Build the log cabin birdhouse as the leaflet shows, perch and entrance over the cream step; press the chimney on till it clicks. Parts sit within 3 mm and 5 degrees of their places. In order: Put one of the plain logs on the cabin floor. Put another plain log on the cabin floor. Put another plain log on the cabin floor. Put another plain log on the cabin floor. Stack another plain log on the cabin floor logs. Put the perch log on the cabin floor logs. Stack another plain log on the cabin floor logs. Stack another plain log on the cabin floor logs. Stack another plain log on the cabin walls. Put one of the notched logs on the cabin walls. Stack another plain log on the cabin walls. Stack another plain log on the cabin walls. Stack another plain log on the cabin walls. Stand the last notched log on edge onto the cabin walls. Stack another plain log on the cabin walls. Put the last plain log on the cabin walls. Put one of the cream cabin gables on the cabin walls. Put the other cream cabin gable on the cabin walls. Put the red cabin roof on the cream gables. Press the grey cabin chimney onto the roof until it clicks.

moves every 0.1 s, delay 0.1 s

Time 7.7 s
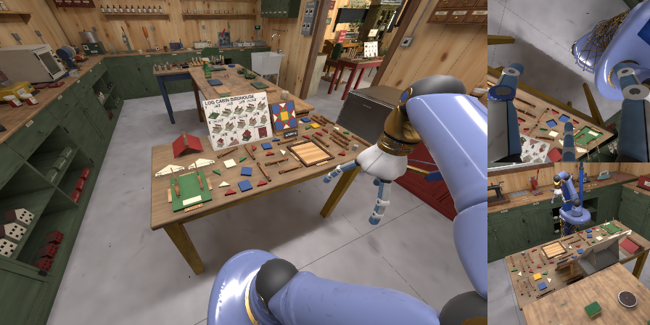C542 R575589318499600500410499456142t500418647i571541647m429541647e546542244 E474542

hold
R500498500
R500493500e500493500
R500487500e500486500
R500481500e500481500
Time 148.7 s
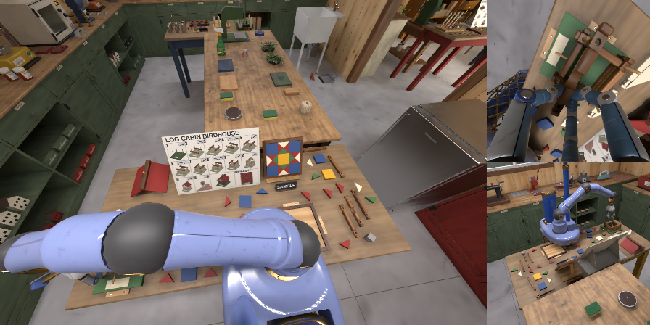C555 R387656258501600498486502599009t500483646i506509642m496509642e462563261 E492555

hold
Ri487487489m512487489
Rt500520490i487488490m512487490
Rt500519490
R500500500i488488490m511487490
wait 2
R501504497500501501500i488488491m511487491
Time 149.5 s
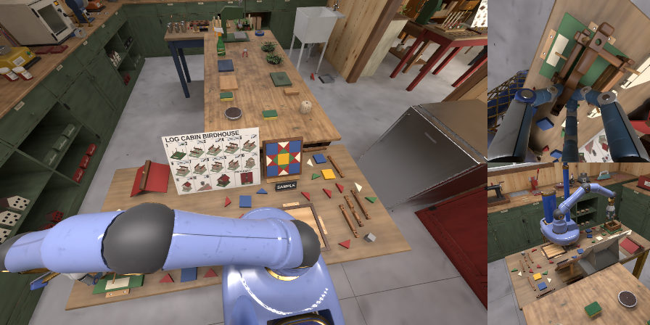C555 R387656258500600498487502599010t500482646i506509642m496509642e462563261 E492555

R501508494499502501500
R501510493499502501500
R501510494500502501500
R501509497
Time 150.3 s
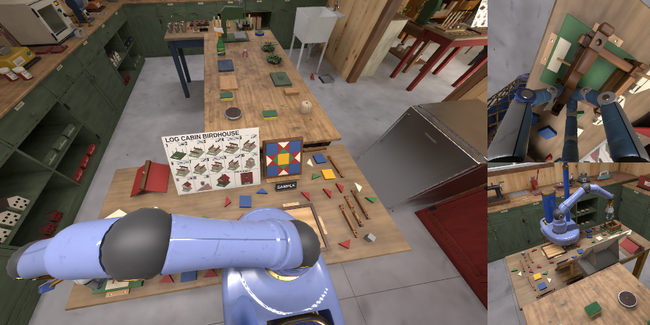C555 R387663255499600498490502599010t500482646i506509642m495509642e461565259 E492555

Ri489488491
Rm510488491
hold
R500502500
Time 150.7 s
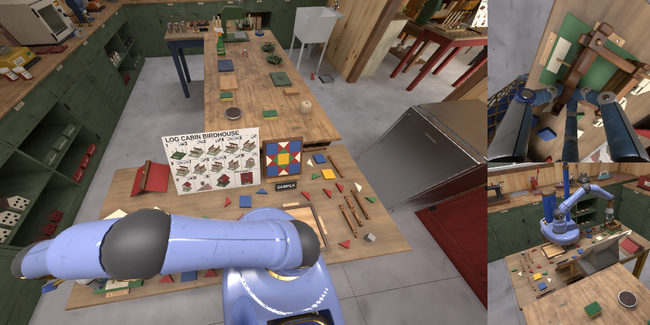C555 R387665255499600498490502599010t500482646i506509642m495509642e461566259 E492555

R500513500
R500524499
R500523499
R501517500
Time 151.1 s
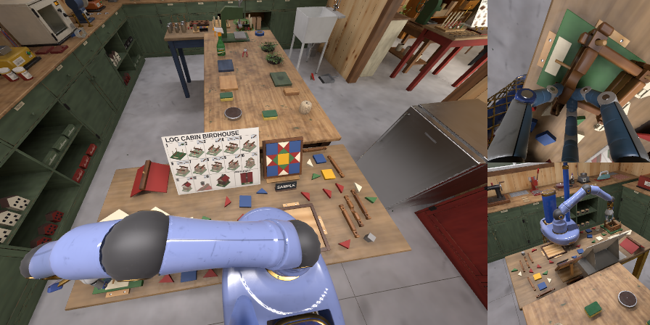C555 R387670255499600498490502599010t500482646i506509642m495509642e459568259 E492555

R501509500
hold
Rt500521488i486487488m513486488
Rt500523487i483485486m516485486
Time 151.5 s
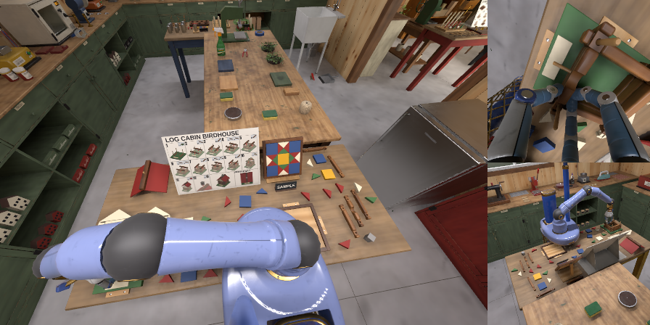C555 R387674255499600498490502599010t500482646i506509642m495509642e458570259 E492555

Rt500519490i486488489m514488489
R499501500500500498500t500506498i495496497m505495497
R498501500501500496500t500499500i501500500m499500500
R496501500501500493500t500498500i501500500m499500500
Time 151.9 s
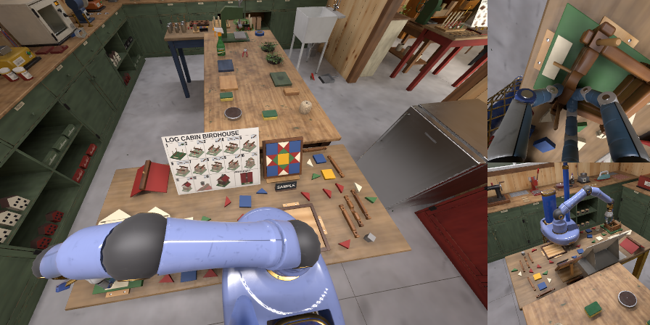C555 R387674255500600497490503599010t500482646i506509642m495509642e457571259 E492555

R494501500501500490500t500498500i501501500m498501500
R493500501502500489500t500498500i502501500
R494499501502500490500t500495500i506502501m493503501
R496494501501500493500t500492500i512504503m487504503
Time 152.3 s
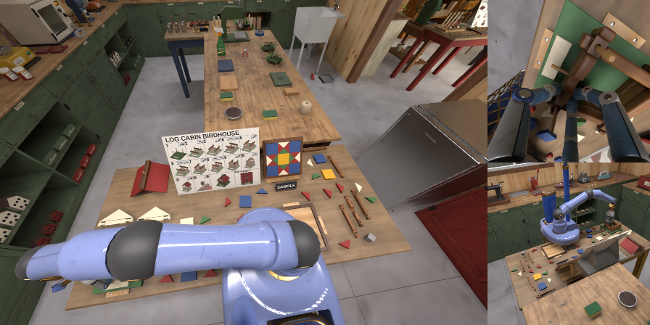C555 R385674255513599499490502599016t500479647i508510643m493511643e453581259 E492555

R497488501t500494500i512503503m487503503
R499473501500500505500i510502502m490502502
R502459501499500511500i506501501m494501501
R511454505498500514500
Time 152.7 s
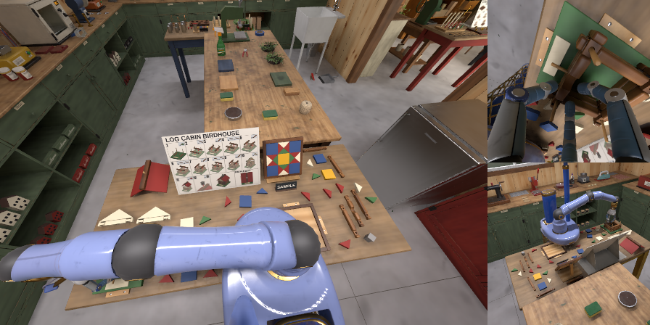C555 R384668256516599500490502599036t500472646i521513646m480514646e452583259 E492555

R519460512498500513500m498500501
R534477523499500507500
R547493531
R553501535
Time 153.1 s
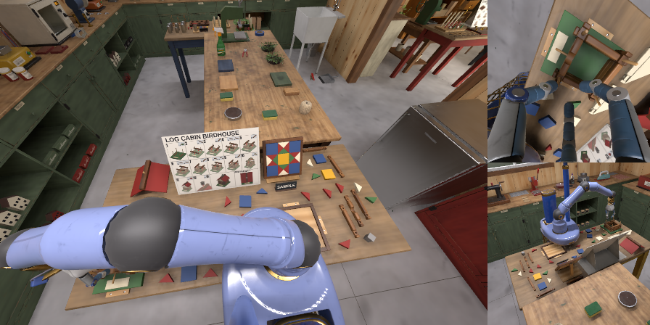C555 R392653261498600498490502599040t500472646i524514646m476514647e467557262 E492555

R554503537
R554503537
R554502536
R554502536
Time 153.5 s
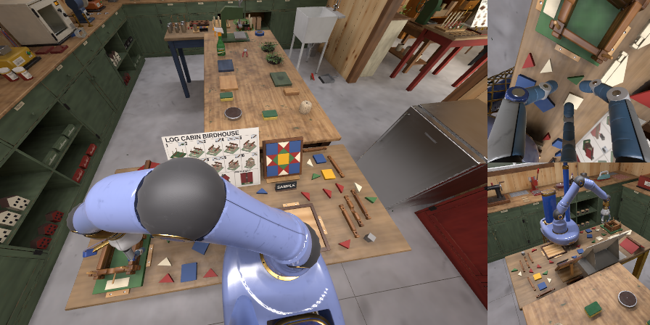C555 R415654276497600497490502599040t500472646i524514646m476514647e482543269 E492555

R554503537
R554503537
R554503537
R554502536500499499500
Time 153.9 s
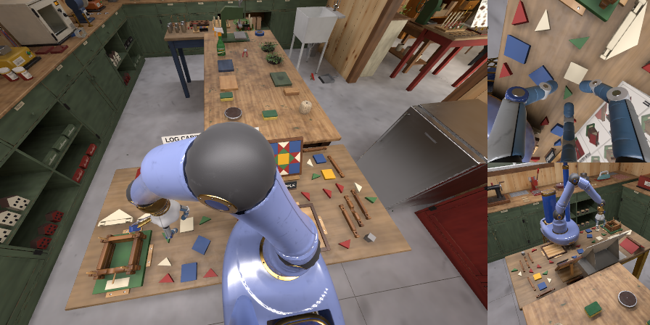C555 R438655292497600497490502599040t500472646i524514646m476514647e496536275 E492555

R554502536500497499500
R554503537501494498500
R554503537501492498500
R554503536501488498500
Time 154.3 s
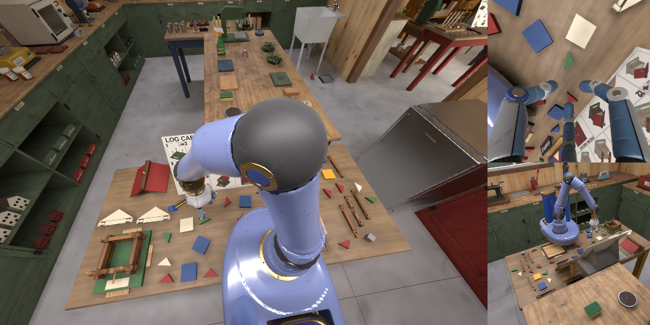C555 R462656307497600497485502599040t500472646i524514646m476514647e508532278 E492555

R555502535501485498500
R556502534500483498500
R558503533500482498500
R558503532501482499500
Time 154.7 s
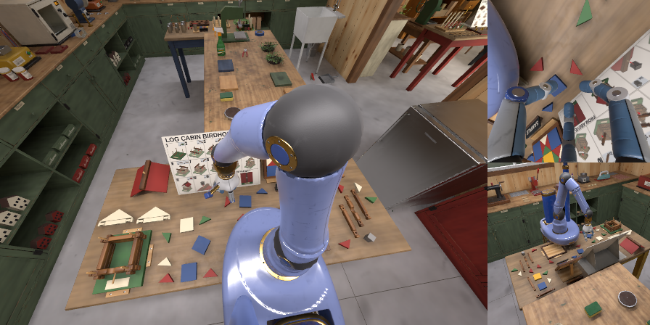C555 R485657322498600497465502594040t500472646i524514646m476514647e516531282 E492555

R559503530501482499500
R560502528501482498500
R561502526501482498500e506503515
R562503525501481498500e507504518
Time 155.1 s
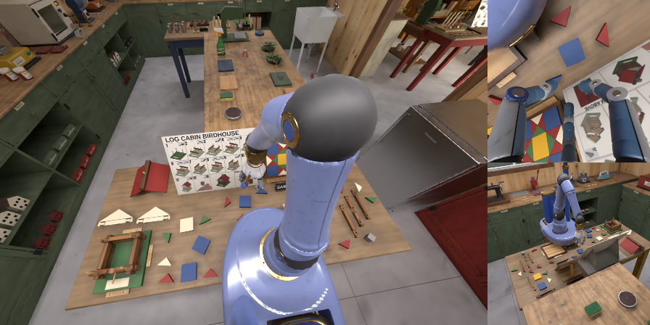C555 R510658334499600498441501581040t500472646i524514646m476514647e521531287 E492555

R562503524501481498500
R563502523500482498500
R563502523500482499500
R562503523500482499500
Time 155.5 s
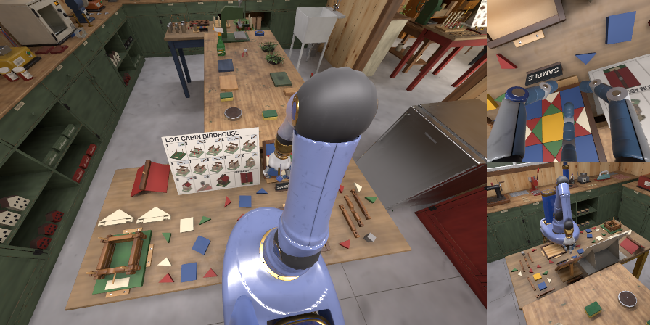C555 R537659344499600498421501562040t500472646i524514646m476514647e526533295 E492555

R563503522501482499500
R563503521501482499500
R563503521501482499500
R562503522500482499500
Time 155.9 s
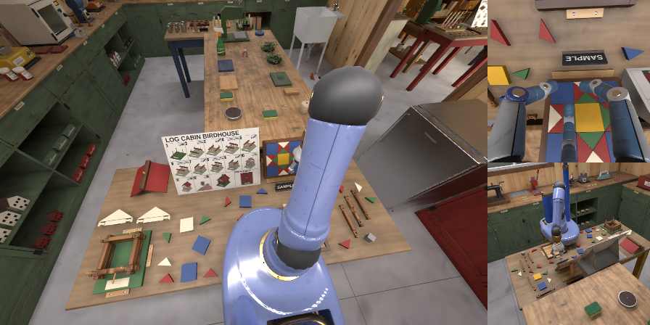C555 R563660354499600499408500538040t500472646i524514646m476514647e536538306 E492555

R562504522500482499500
R562510521501482499500e533525524
R560516521501483499500
R559519521501483499500
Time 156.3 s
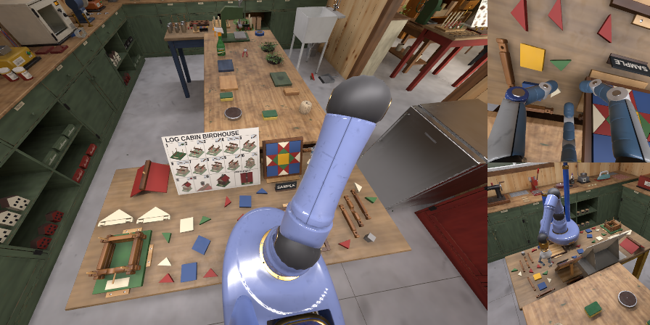C555 R589662363499600499401500512040t500472646i524514646m476514647e550547315 E492555

R559520520501483499500
R556519518501484500500
R548517517501486500500
R533513512501490499500
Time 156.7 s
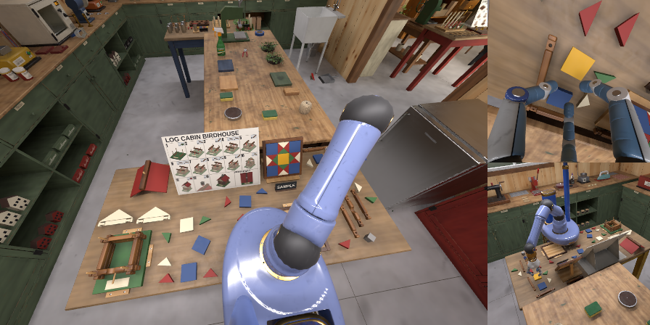C555 R614670371499600499401499488040t500472646i524514646m476514647e567562323 E492555

R518508506501495499500
R508503503501498499500
R503501502
R501500501500499500500
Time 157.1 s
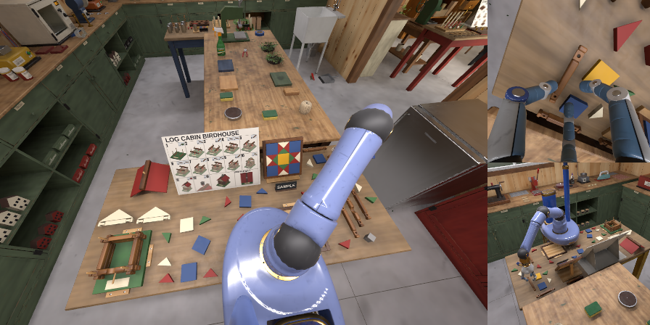C555 R624674375500600500402500478040t500472646i524514646m476514647e574570325 E492555

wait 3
R500500500
hold
hold
R499511500
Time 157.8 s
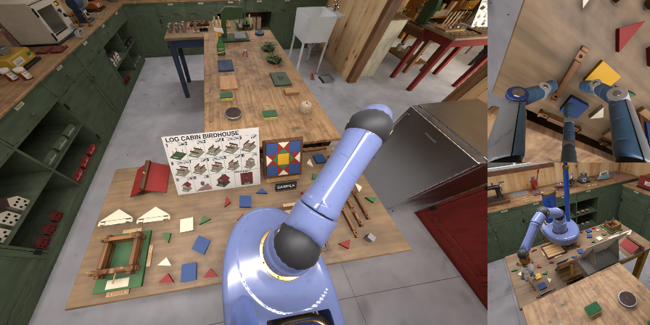C555 R624674375500600500403500477040t500472646i524514646m476514647e575570325 E492555

R499522500
R499525501
R499522501
R500519500
